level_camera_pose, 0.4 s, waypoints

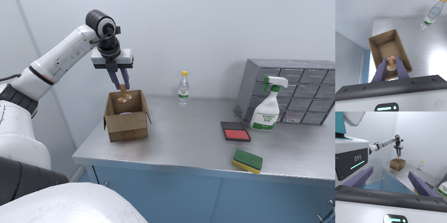R 231 155 8, -69 14 71, 72 -3 70, 128. L -187 242 619, -1 88 48, 100 -1 3, 30. Camera 1383, 0 51 86, 100 0 0
R558539252431514571572497570128 L453560405499588548600499503030

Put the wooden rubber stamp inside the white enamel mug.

L451587406497587549600500506018
